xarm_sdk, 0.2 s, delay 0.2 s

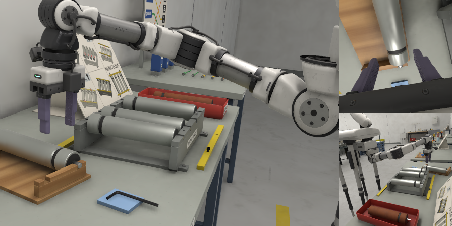R 771 180 115, 1 0 -100, -21 -98 0, 62. Base. Camera 353 880 377, 24 -93 -27, -96 -27 9
arm.set_servo_cartesian([771.0, 180.2, 115.2, -179.9, -0.5, -12.3])
arm.set_gripper_position(481)
base.move(0.0, 0.0, 0.0)

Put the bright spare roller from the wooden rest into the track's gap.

arm.set_servo_cartesian([822.5, 169.5, 89.1, -180.3, -0.5, -13.1])
arm.set_gripper_position(507)
base.move(0.1, 0.0, 0.0)
